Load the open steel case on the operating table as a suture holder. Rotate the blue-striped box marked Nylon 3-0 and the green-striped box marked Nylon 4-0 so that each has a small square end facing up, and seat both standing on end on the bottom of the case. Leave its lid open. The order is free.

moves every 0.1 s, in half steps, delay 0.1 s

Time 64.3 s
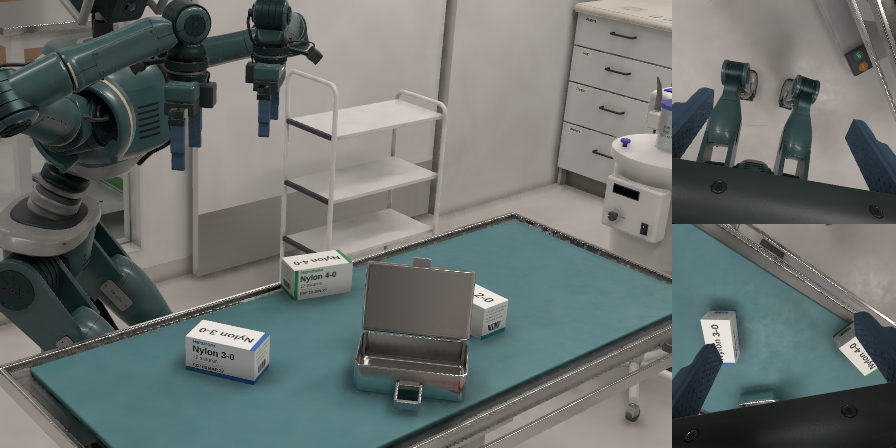C522 R448636648500600500508500600110e386607614 L475647735501600500492500400110e480617806

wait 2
R504504499499502498500
R509508495500504497500e496498501
R515514490499506496500e494496502
R519520486496508493500e491496502
R524526482496510490500e490496504
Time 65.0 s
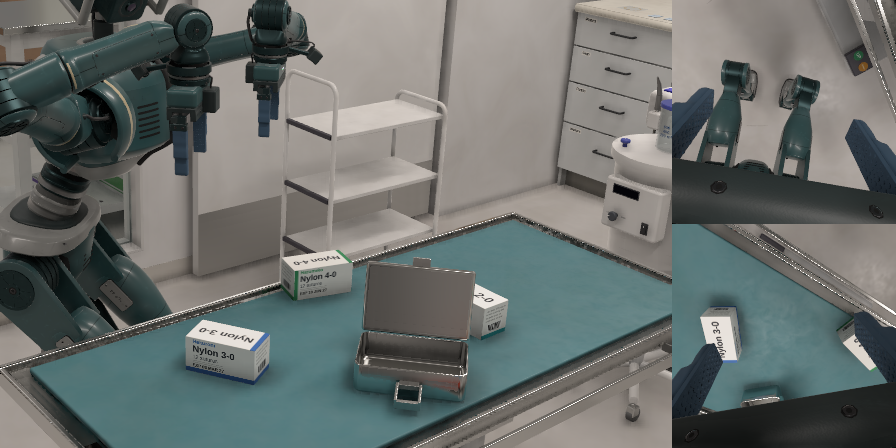C522 R451639646503600498512501599110e385606615 L475647735501600500492500400110e480617806

R528530478498510489500e487498503
R530534471497510487500e486496505
R532538464492512485500e481494506
R531540457491514484500e480494507
R527542452493512483500e475496508
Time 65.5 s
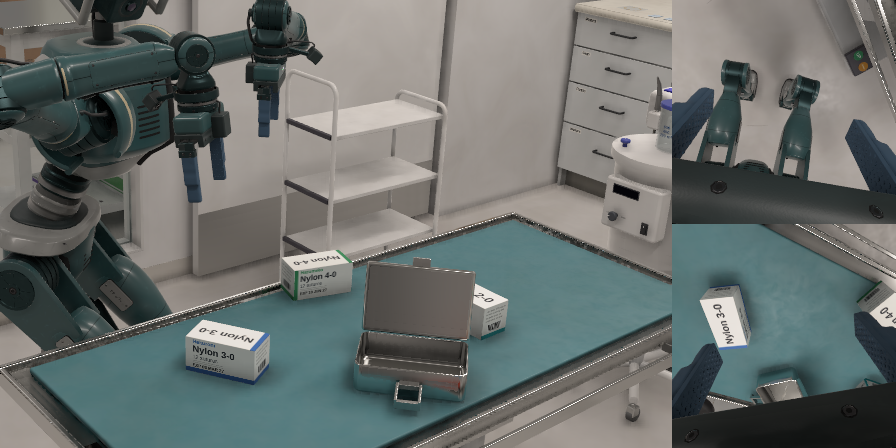C522 R460650636517598492524504597110e380605616 L475647735501600500492500400110e480617806

R525544446491512481500e473496508
R519546443491510481500e473498508
R514548443491510481500e470500508
R508548442490508480500e468502509
R504548444490506480500
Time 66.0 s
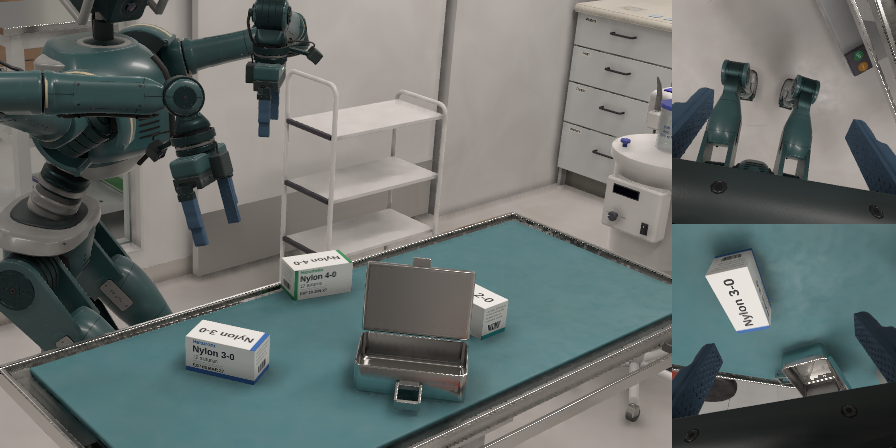C522 R464663621533593483533506594110e373605618 L475647735501600500492500400110e480617806

R498548449491504481500
R492546454493502483500e468506512
R487544461494500484500e467510511
R485544468495500486500e468510509
R483542475498500486500e471508509
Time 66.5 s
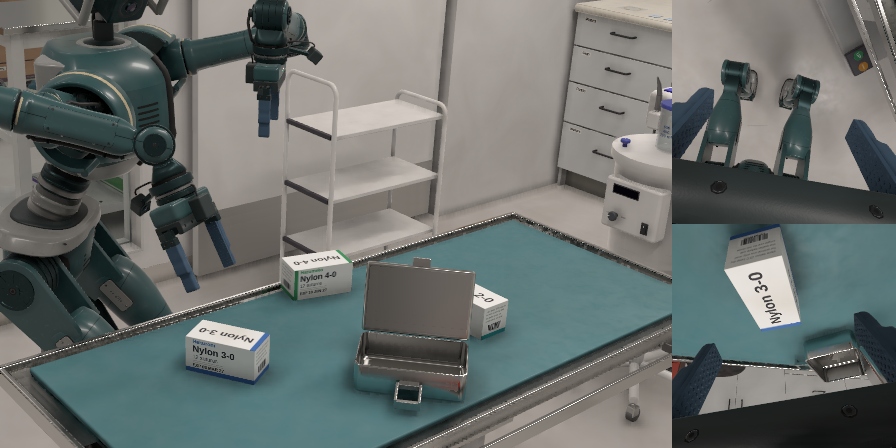C522 R461675610547586478535505594110e364607621 L475647735501600500492500400110e480617806

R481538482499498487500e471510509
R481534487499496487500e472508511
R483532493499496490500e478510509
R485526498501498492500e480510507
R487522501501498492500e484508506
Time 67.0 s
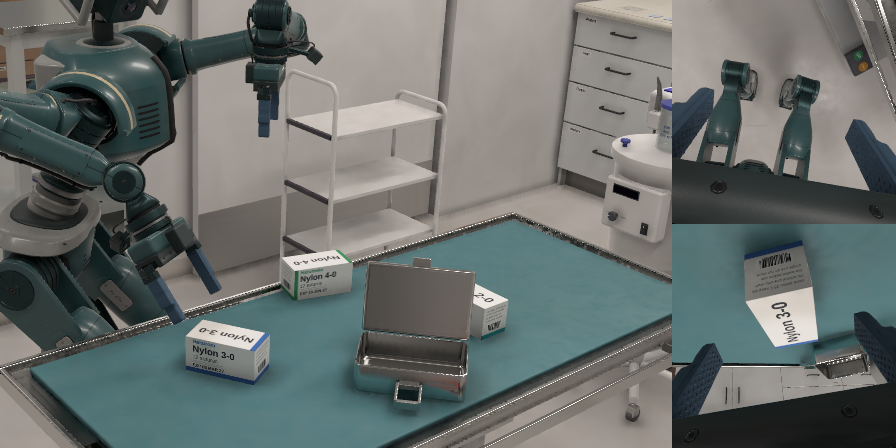C522 R457683608555581480533502595110e358609623 L475647735501600500492500400110e480617806

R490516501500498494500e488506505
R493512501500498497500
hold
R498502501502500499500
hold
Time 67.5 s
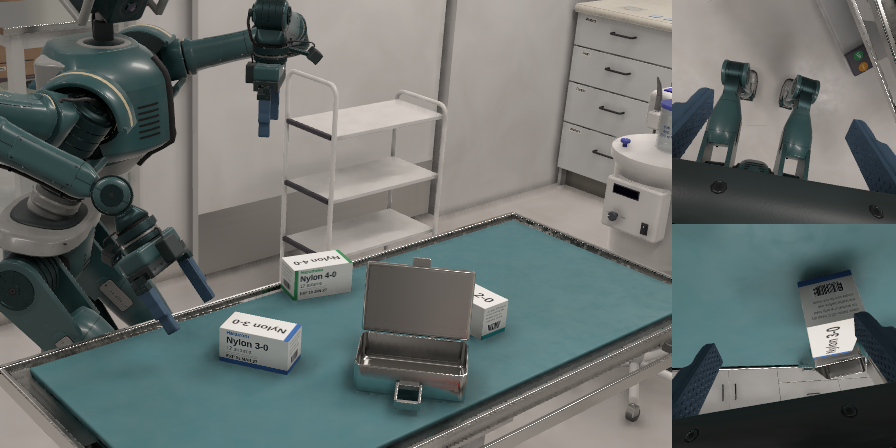C522 R456686608558579481531500595110e356610624 L475647735501600500492500400110e480617805

R500500500500500500500
hold
R503500503500500500484
R523494520
R543490537498498501500
R553496542
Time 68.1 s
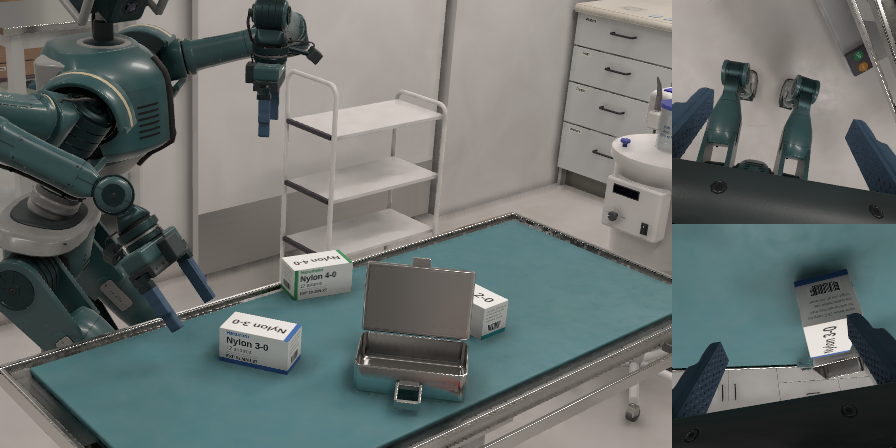C522 R460685612558579481531500595094e359612622 L475647735501600500492500400110e480617805

R550506536
R531508520
hold
hold
hold
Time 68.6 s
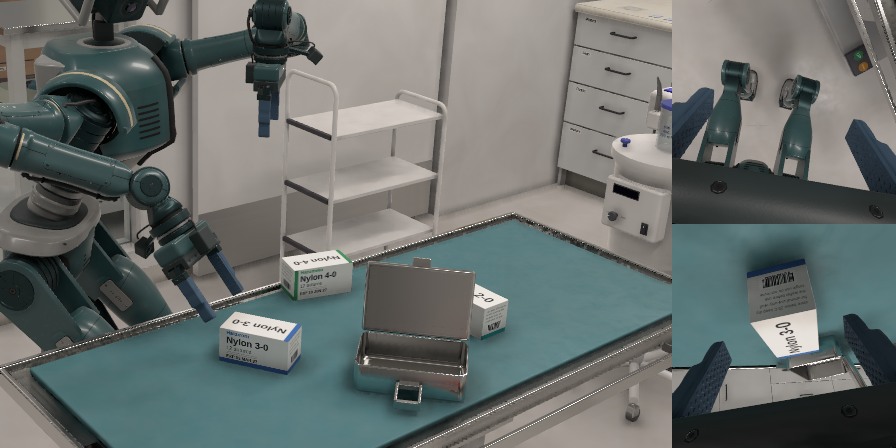C522 R467686617558579481531501595094e365617617 L475647735501600500492500400110e480617805

R520528496500500497494
R540554491500498497500
R548564487
R543558486
R536546490
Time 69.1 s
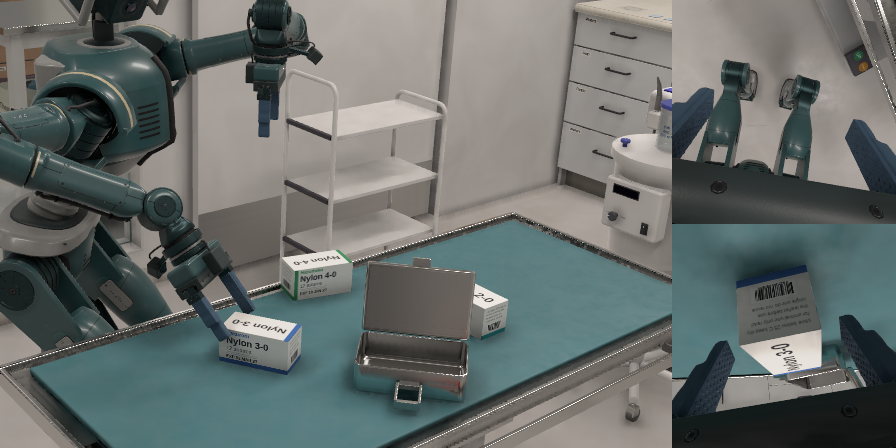C522 R476698615559579482530500596088e376624612 L475647735501600500492500400110e480617805

R527534492
R513520494
R503506497
hold
hold
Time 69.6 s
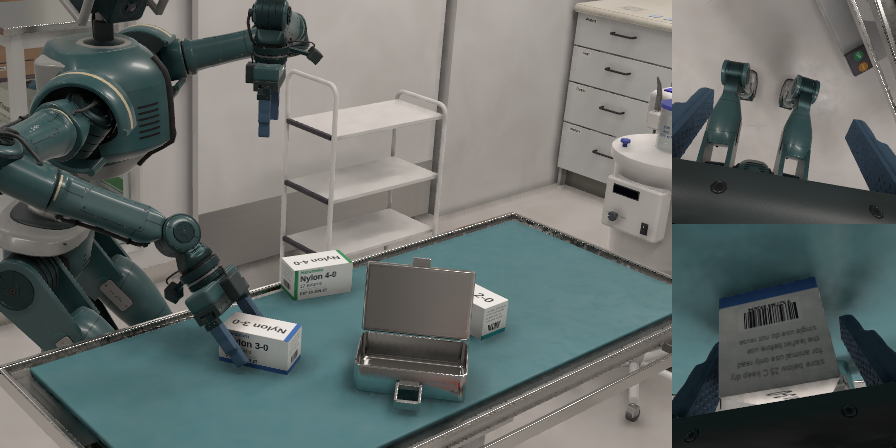C522 R479703614559579482530500596088e380628610 L475647735501600500492500400110e480617805

R500500500500500500470
hold
hold
hold
hold
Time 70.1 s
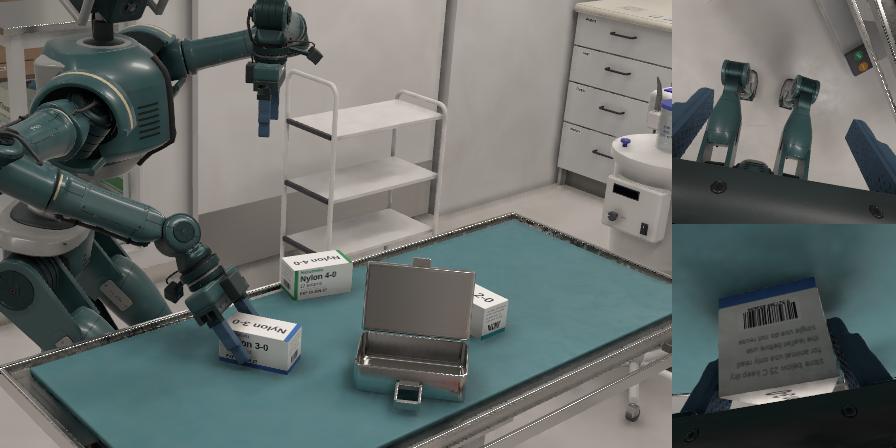C522 R479703614559579482530500596060e380628610 L475647735501600500492500400110e480617805

hold
R500500500500500500497
hold
R500494500500502500500
R503468500503506497500
R507442499509510495500
R513444499516516491500
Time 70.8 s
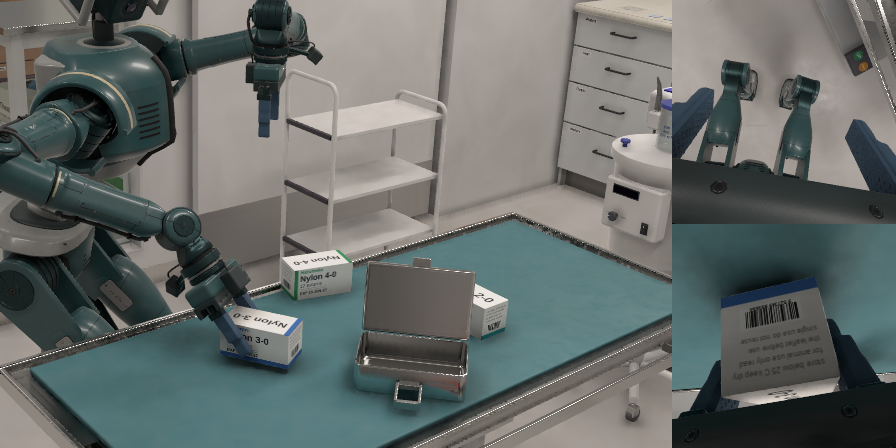C522 R480697614560578482534497594059e378626611 L475647735501600500492500400110e480617805

R517460498522524489500
R519474497525526486500
R517478498525526486500
R517480498526526488500
R514482498525524489500e499512498
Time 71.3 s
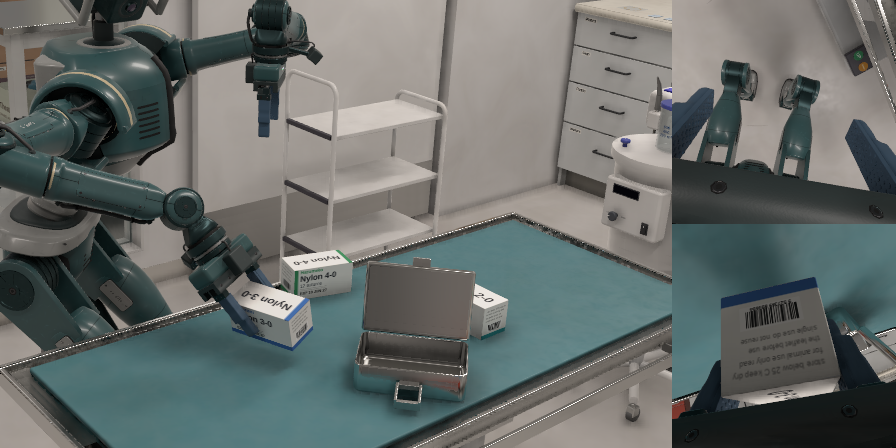C522 R485688613564575485554469578059e378627611 L475647735501600500492500400110e480617805

R509490498515514492500
hold
hold
R500500500
R502498499502502499500
R507492499510512496500
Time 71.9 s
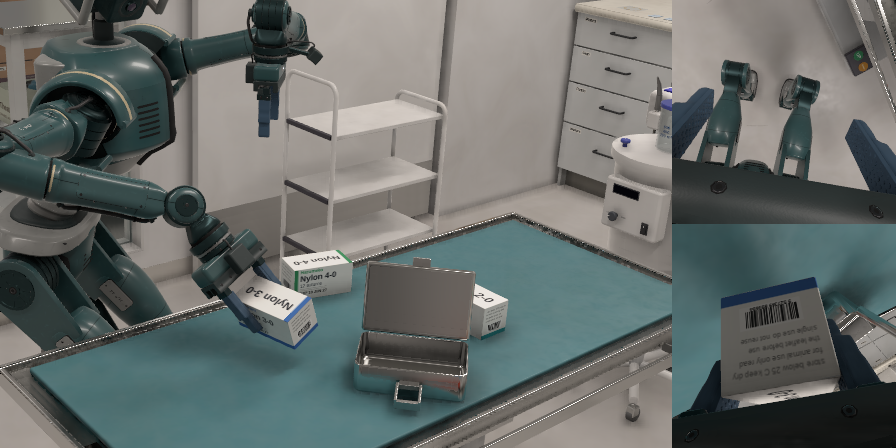C522 R486687613566574485557465575059e378628611 L475647735501600500492500400110e480617806

R514486498520520493500
R519484497525524489500
R519482497526526488500
R519482497525526489500
R520482496525526489500
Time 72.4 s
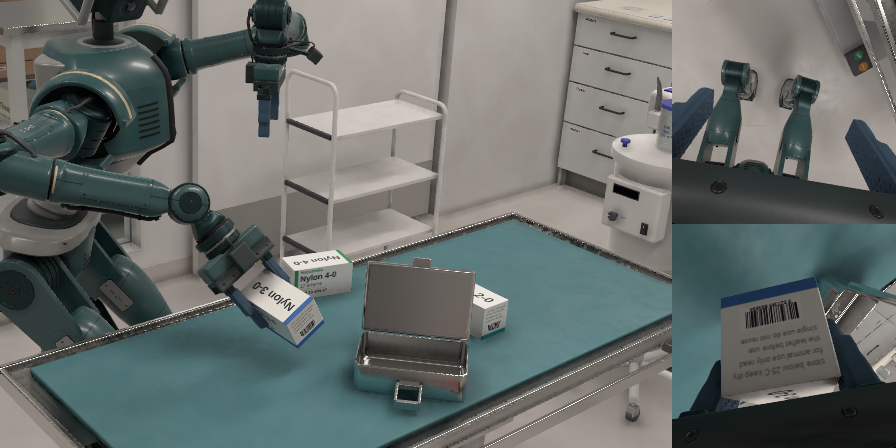C522 R491683612569571486567445550059e379629610 L475647735501600500492500400110e480617806

R522482494526524490500
R522480494526524490500
R523480496526524490500
R523480493526524490500
R527480492526524490500
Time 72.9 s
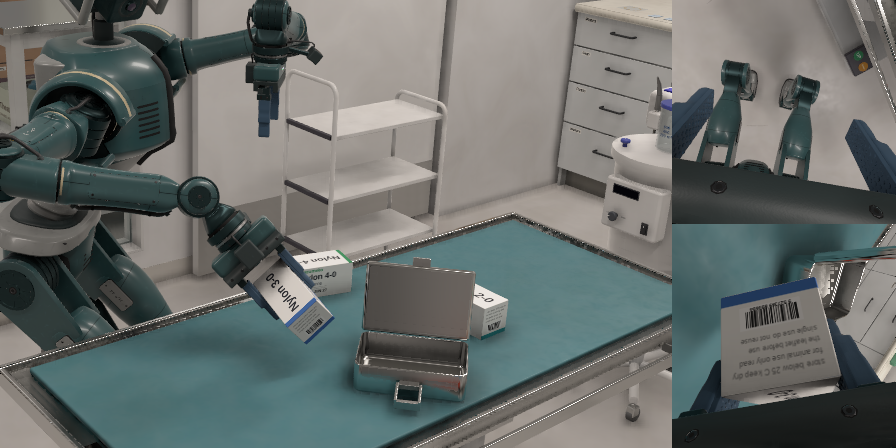C522 R496679611571569487570432522059e383631609 L475647735501600500492500400110e480617806

R529480491527524492500
R530482492527524492500
R533482492529524491500
R536482490527524492500
R538482488529524493500
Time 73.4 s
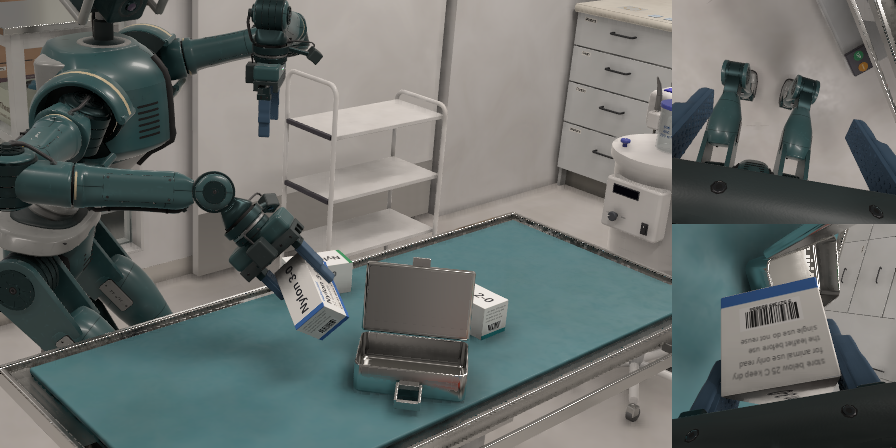C522 R504674608574567489565425487059e390634608 L475647735501600500492500400110e480617806

R540484488529522493500
R543486489529522493500
R545488490529522493500
R545488490529522493500
R546488489529522493500
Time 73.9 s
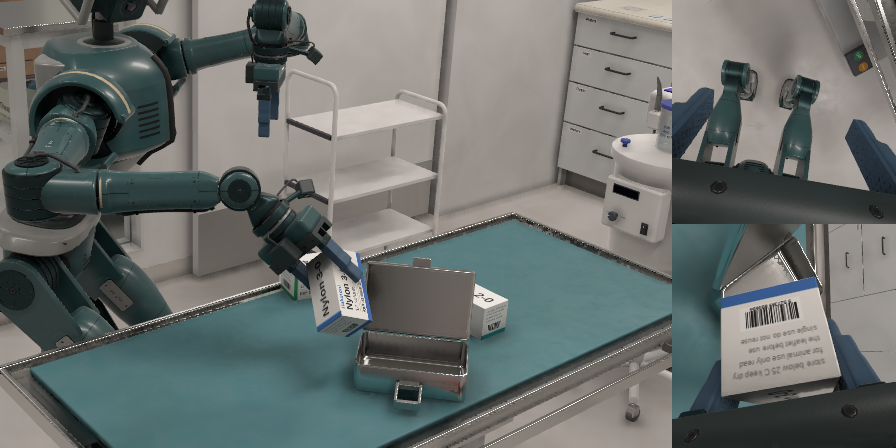C522 R517670605575565491554431451059e401638608 L475647735501600500492500400110e480617806

R547490490529522493500
R546492492530522495500
R546494492530524495500
R544494493529524493500
R544496496527522495500
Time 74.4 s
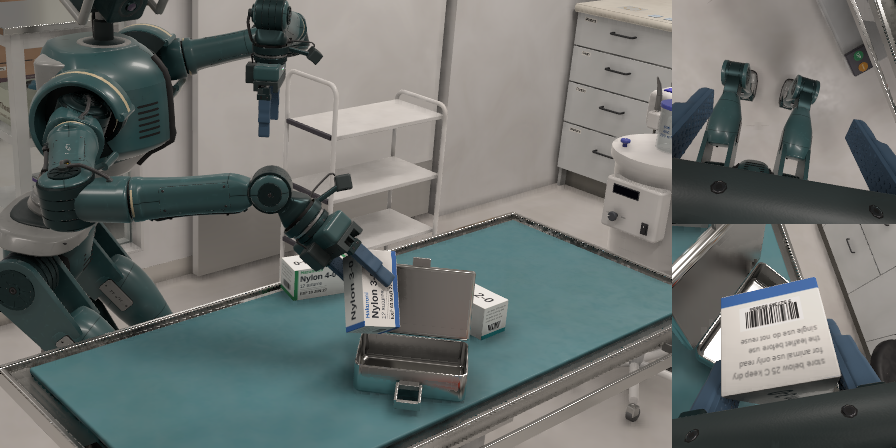C522 R529668603577564493539445426059e413642610 L475647735501600500492500400110e480617806

R543496494527522495500
R543496494529524496500
R541496496529524496500
R538498498527524495500
R537500497527526495500
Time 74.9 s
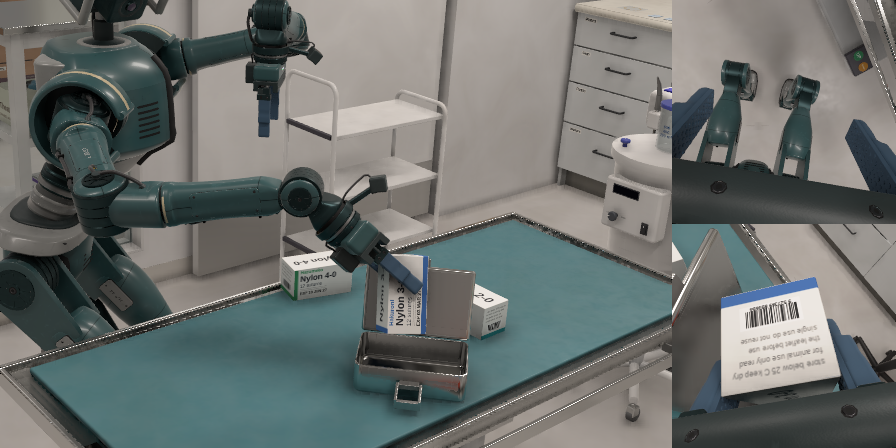C522 R540667601578563494519467408059e425644614 L475647735501600500492500400110e480617806

R537502497529526496500e539498517
R538504498529524496500
R540508500526524496500
R538522501524524497500
R534528499521520497500
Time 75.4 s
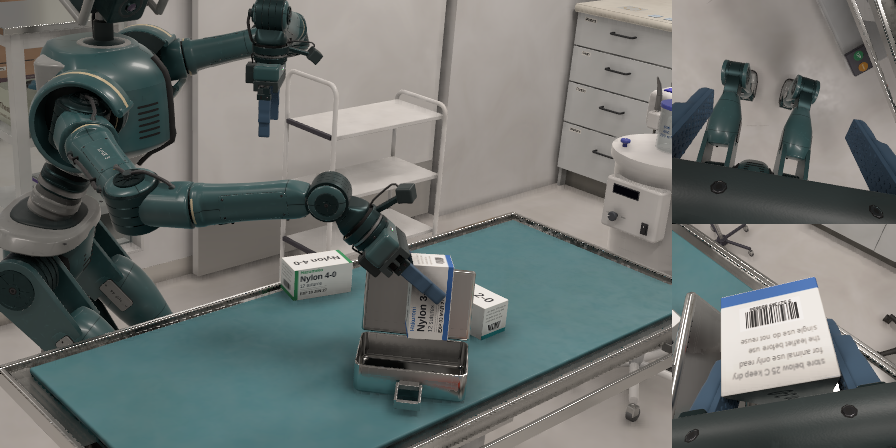C522 R551669601578562492496492400059e436645620 L475647735501600500492500400110e480617805

R520520498511512498500
R506508500
R498500501500500500500
hold
hold
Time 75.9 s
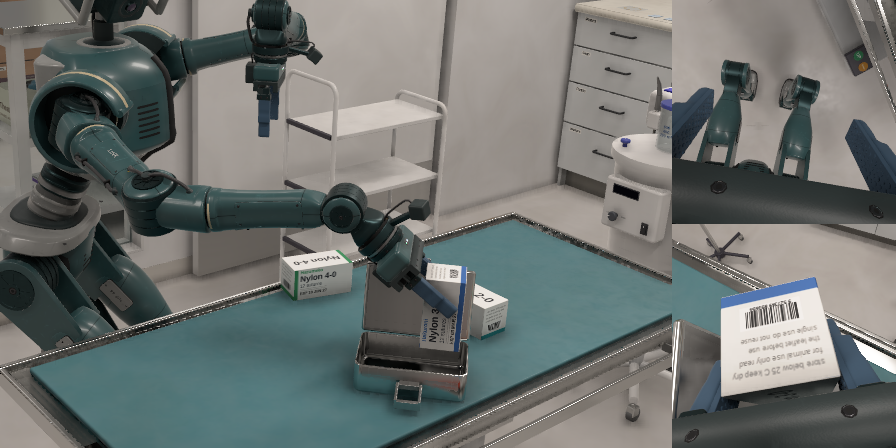C522 R554672601578562491488500401059e438645622 L475647735501600500492500400110e480617805

R497512497498500501500
R495528497500500503500
R495544497
R499550498
R500554500
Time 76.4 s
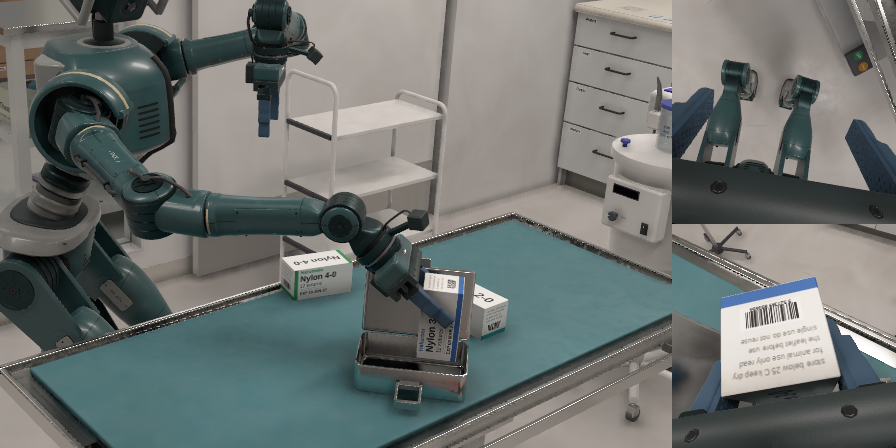C522 R553679600577563491488500401059e438648622 L475647735501600500492500400110e480617806

R500552500
R500540500
R500526500
hold
hold
